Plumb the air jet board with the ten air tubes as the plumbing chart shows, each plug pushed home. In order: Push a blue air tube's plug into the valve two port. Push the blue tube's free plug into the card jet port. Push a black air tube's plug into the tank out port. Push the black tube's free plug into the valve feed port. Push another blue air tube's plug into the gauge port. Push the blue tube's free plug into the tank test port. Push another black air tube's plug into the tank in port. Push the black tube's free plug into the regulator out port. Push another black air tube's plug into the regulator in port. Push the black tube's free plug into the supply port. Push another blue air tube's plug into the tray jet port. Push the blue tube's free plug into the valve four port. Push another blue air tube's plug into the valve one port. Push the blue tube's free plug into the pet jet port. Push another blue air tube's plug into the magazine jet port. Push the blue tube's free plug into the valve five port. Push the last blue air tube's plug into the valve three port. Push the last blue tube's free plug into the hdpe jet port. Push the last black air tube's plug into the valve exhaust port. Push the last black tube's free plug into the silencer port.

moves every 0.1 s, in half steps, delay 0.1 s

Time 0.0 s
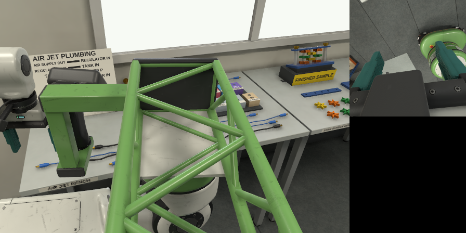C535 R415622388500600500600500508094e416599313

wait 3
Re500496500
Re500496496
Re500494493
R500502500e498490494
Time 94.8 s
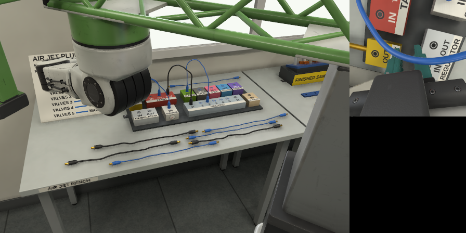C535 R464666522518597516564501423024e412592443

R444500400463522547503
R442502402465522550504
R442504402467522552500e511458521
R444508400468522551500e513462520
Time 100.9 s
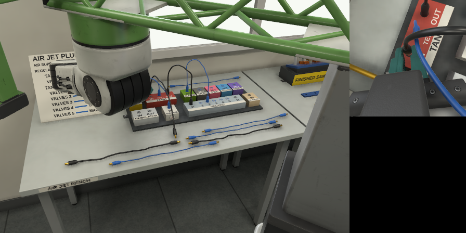C535 R473668548541579547575500434015e419599447

hold
hold
hold
hold
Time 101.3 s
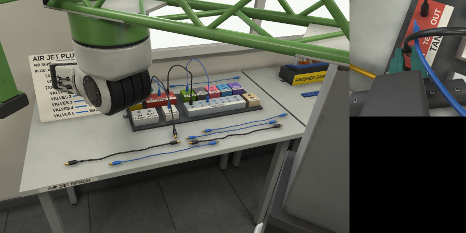C535 R473668548541579547575501434015e419599447

R500502500
R500506500
R503510501
R503510501
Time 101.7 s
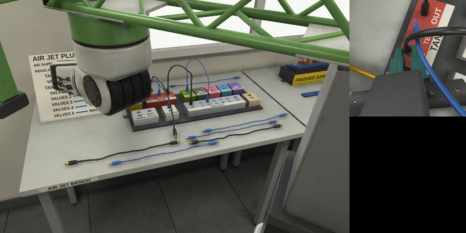C535 R473670548541579547575501434015e420600447

R500510500
R500512500
R500512500
R500510500e504500502
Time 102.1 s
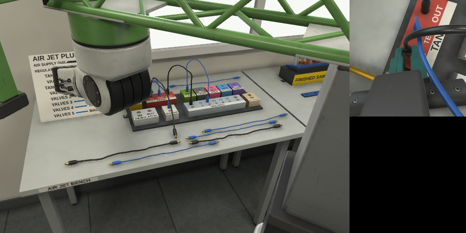C535 R473672548541578547575500434015e421601447

R499514498
R500516500498500501500
R499516498
R499516498
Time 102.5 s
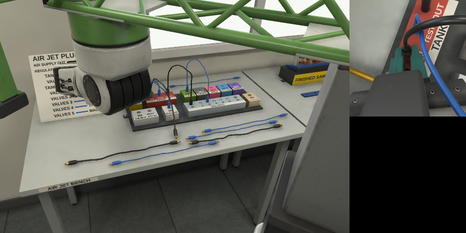C535 R472673548541578547575500434015e421602447

R499518498
R499520498
R497522499
R497524499
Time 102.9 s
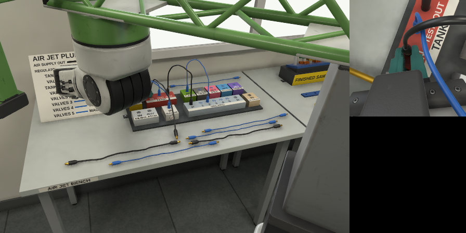C535 R472675548542578547575500434015e422603447

R497522499
R500500500500500500500
R500500500498500501500
hold
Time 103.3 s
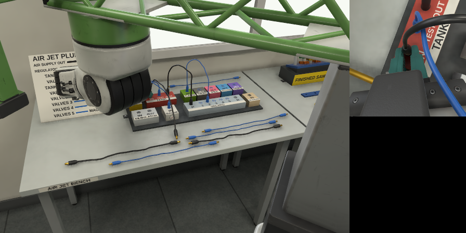C535 R472675548542578547575500434015e422604446

hold
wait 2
R498500501499498503500
hold
R498498501
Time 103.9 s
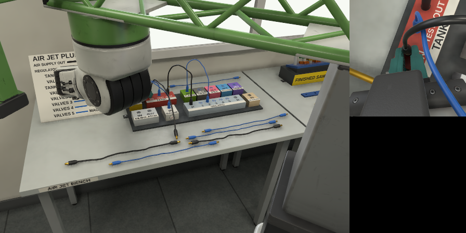C535 R472675548541578547575500434015e422603447

R498498501498500501500
hold
hold
R498498501500500500515
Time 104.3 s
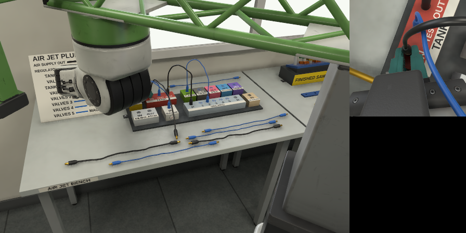C535 R472675548541579546575500434015e422603447

R498498501500500500508
hold
hold
hold
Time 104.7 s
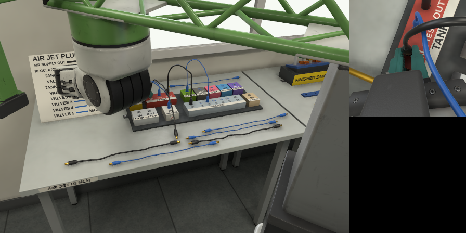C535 R472674548541579546575500434023e422603447

hold
R498498497
R484486479
R469472458500498500500
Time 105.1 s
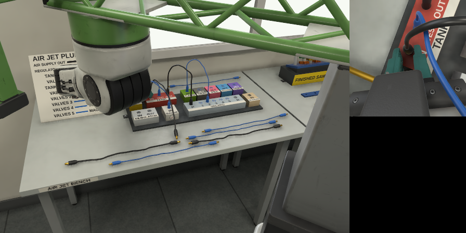C535 R471673547541579546575500434023e420602446

R461464435496492505500e426444462
R463466415489484509505e426416466
R473476401481478512500e443394481
R484484396478472514503
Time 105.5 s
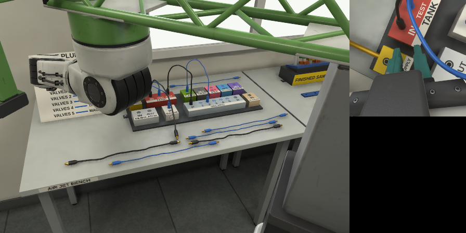C535 R464667530532584545582500442023e406586439

R488486392475468516500
R488486387472466515500e493404504
R489490386468464513500
R499496387467462511500e508450509
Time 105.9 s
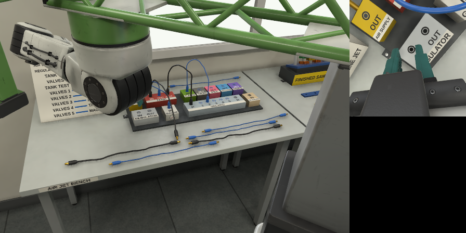C535 R461664507513593533593500463026e403566439

R530504401464460511503e529470531
R565506423463460509504e554488556
R591506449467462507500
R603506465467464504500
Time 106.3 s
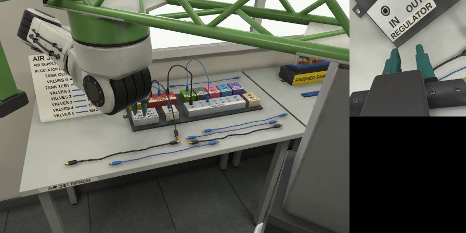C535 R473665491501599512600500491030e412563448

R607506478469466500500e579534561
R605508483471468499500e579534554
R603512480470468498500e579542547
R599520477472470497505e573550537
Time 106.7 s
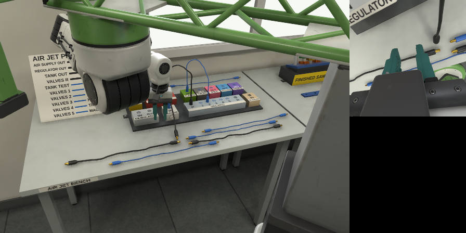C535 R495667487501599490599501516030e428571460

R579530479481476496500
R554536480488484496500
R526526488493492497500
hold
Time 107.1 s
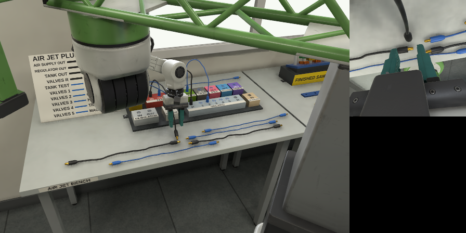C535 R507674483505598479596501528035e436580463

R500500500500500500497
hold
hold
R500500500500500500507
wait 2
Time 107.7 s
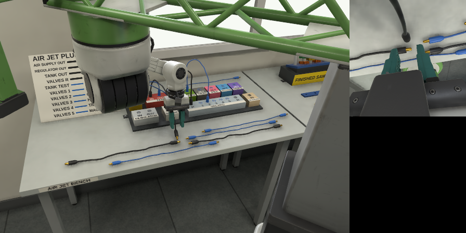C535 R507674483505598479596501528032e437580463

hold
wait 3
R498520501493502497496
R497540502485504495500
R497548499487502494500
